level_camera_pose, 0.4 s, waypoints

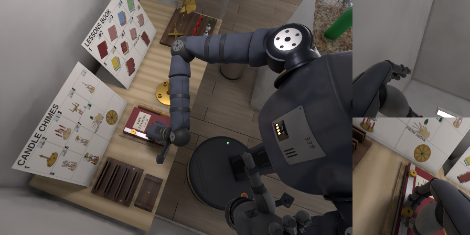R -46 846 228, 0 100 0, -85 0 53, 13, tips 12 32 124, 23 61 124, 7 59 125, -10 43 56, -22 41 51. L 143 278 12, -30 -70 65, -11 70 70, 96, tips 15 12 123, 21 -106 124, 4 -106 125, -13 -107 122, -28 -104 102. Camera 898, 5 93 37, 100 -6 0
R489711307500600500415500553013t500500500i500500500m500500500r500500500l500500500 L536569253470430565489570570096t500500500i500500500m500500500r500500500l500500500

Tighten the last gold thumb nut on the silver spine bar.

R488711307500600500422500563000t511524490i499490496m499488495l501500501
